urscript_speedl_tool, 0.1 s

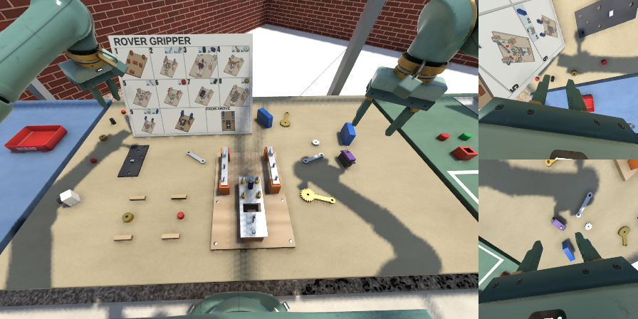R 329 278 329, 0 100 0, -88 0 48, 65. L -386 288 458, -23 96 14, -51 0 -86, 33. Base. Camera 431, 0 78 62, 100 0 0

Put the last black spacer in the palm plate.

speedl(in_tool([0.000, 0.000, 0.000, 0.00, 0.00, 0.00]), a=5) # right
rq_move(105) # right
speedl(in_tool([-0.204, 0.014, 0.086, 0.28, -0.13, 0.96]), a=5) # left
rq_move(179) # left
set_base([0.000, 0.000, 0.00])
